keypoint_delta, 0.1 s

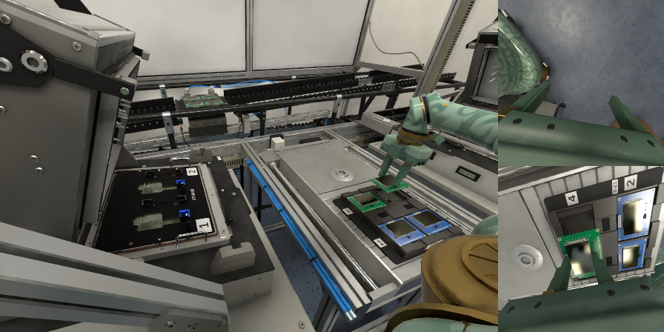R 432 380 521, -10 99 -4, 34 0 -94, 39. L -301 718 -463, 0 100 0, -90 0 -45, 110. Base. Head -42 33. Camera 1276, 0 55 84, 100 0 0

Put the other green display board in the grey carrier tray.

R529518511505501491498501510 L500500500 B500500500 E501500
